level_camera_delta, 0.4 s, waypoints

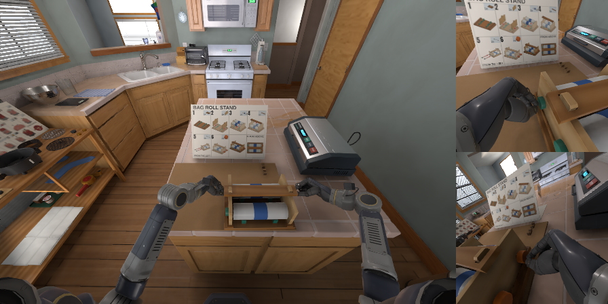R 277 558 375, -88 47 -1, -1 0 100, 0, tips 15 40 124, 17 51 126, 6 44 69, -10 40 61, -21 39 55. L -28 557 371, 62 79 1, 2 0 -100, 0, tips 15 -42 124, 21 -52 125, 5 -50 125, -12 -51 122, -28 -53 110. Base. Head 0 41. Camera 1533, 0 66 75, 100 0 0

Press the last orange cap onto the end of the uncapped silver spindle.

R498500500500500500501t501504499i501495499m500500498r500502499l500501499 L501499499t501497499i500502499m500502499r500499500l500500500 B500500500 E500500
